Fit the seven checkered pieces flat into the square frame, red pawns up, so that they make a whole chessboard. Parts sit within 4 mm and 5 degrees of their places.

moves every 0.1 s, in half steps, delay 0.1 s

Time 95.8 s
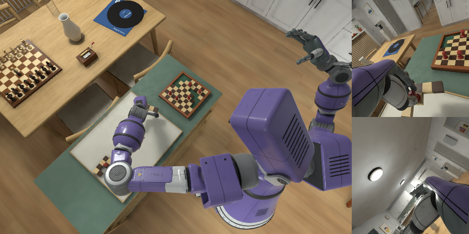C570 R617644374403484483487476596096t515488623i521606624m504606625r487607622e680721318 L468749356501600502507502400008t515465624i524442626m506443625r490462558e459676262

L553500524499540498500
L553502524501540497500
L550500524502540499500
L549500522500540500500
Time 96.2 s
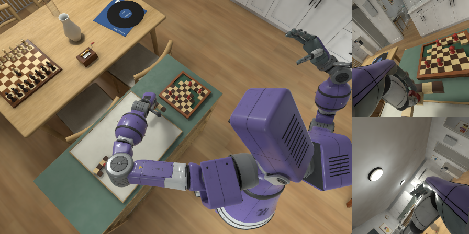C570 R617644374403484483487476596096t515488623i521606624m504606625r487607622e680721318 L479749361502600502478503402008t515465624i524442626m506443625r490462558e460676269

L552500523500540500500
L555500523500542500500
L552500523500540500500
L552500523500542500500
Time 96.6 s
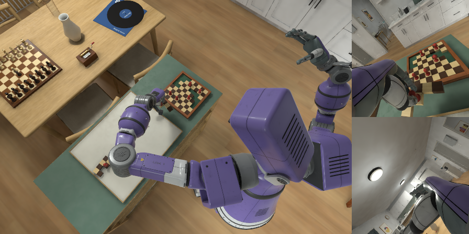C570 R617644374403484483487476596096t515488623i521606624m504606625r487607622e680721318 L489749366502600501451502413008t515465624i524442626m506443625r490462558e461677278

L549500522502540499500
L552498523502540499500
L552500523500540500500e518504555
L552500523500540500500
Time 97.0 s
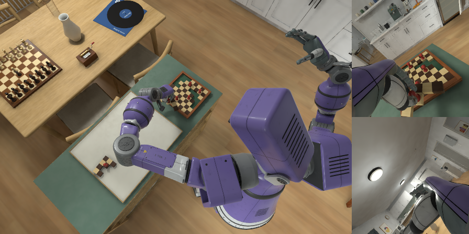C570 R617644374403484483487476596096t515488623i521606624m504606625r487607622e680721318 L500749370503600501429503430008t515465624i524442626m506443625r490462558e464678288

L552500523500542500500
L553500522499542498500
L553500522499540498500
L551502521500538500500
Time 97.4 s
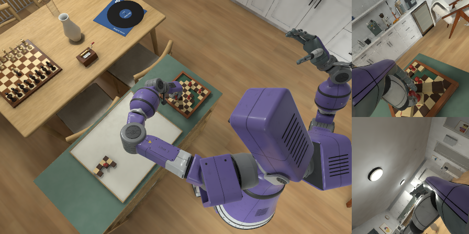C570 R617644374403484483487476596096t515488623i521606624m504606625r487607622e680721318 L511749375504600500412503453008t515465624i524442626m506443625r490462558e470681300

L552500520500540500500
L551500518500540500500
L552500520500540500500e548506559
L550500519500540500500e552502559
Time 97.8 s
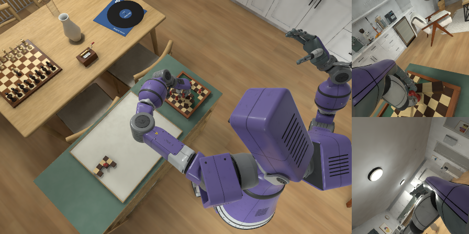C570 R617644374403484483487476596096t515488623i521606624m504606625r487607622e680721318 L521749379504600499402504480008t515465624i524442626m506443625r490462558e478683311

L551498518500540500500
L551500518498540501500
L547502516500536500500
L539508515500530500500
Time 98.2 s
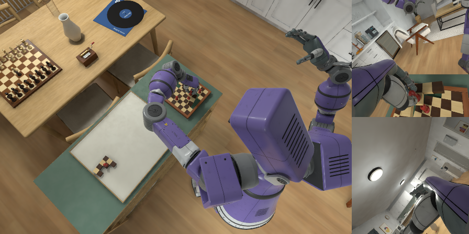C570 R617644374403484483487476596096t515488623i521606624m504606625r487607622e680721318 L532749382503600497400504509008t515465624i524442626m506443625r490462558e491685322

L527518508500522500500
L516524506500514500500
L507520503
L502508503501502502500
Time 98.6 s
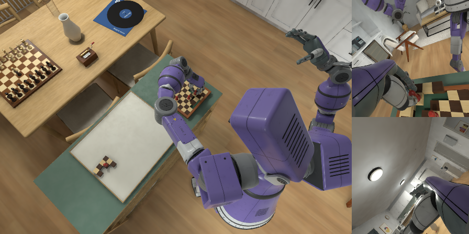C570 R617644374403484483487476596096t515488623i521606624m504606625r487607622e680721318 L537753384503600497403504523008t515465624i524442626m506443625r490462558e498688327

L500502500
hold
L499502498
L500518500
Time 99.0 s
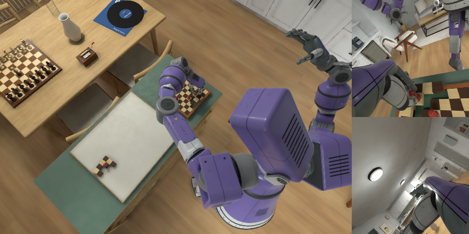C570 R617644374403484483487476596096t515488623i521606624m504606625r487607622e680721318 L537754384503600497403503523008t515465624i524442626m506443625r490462558e498688327

L500536500
L500542500
L500534500
L500522500
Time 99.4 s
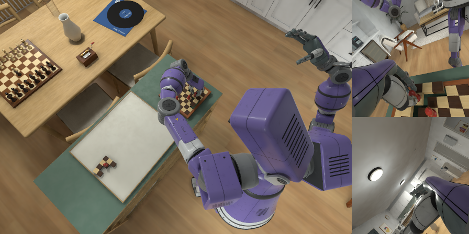C570 R617644374403484483487476596096t515488623i521606624m504606625r487607622e680721318 L537760384503600497403503523008t515465624i524442626m506443625r490462558e500692327

L500510500
L500504500
hold
hold
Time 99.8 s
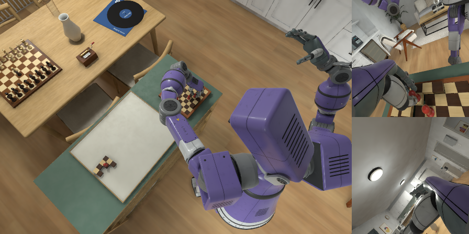C570 R617644374403484483487476596096t515488623i521606624m504606625r487607622e680721318 L537762384503600497403503523008t515465624i524442626m506443625r490462558e501693327

hold
L500502500499498498500
L500506500496498498500
L500508500496498498500
L501504502
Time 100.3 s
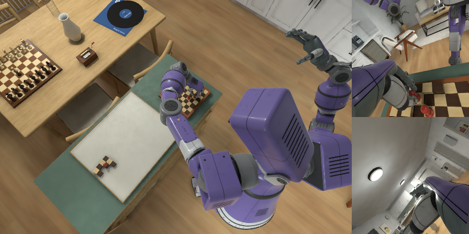C570 R617644374403484483487476596096t515488623i521606624m504606625r487607622e680721318 L537764384504600495403505522008t515465624i524442626m506443625r490462558e502694327

L501504502
L500506500
L500508500
L500508500
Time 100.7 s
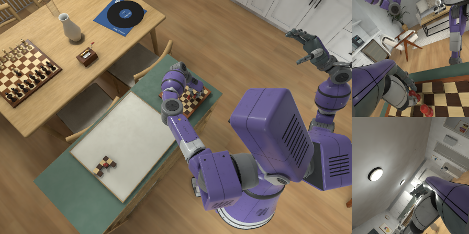C570 R617644374403484483487476596096t515488623i521606624m504606625r487607622e680721318 L537765384504600495403505522008t515465624i524442626m506443625r490462558e503695328

L500510500
L500510500
L500508500
L500506500
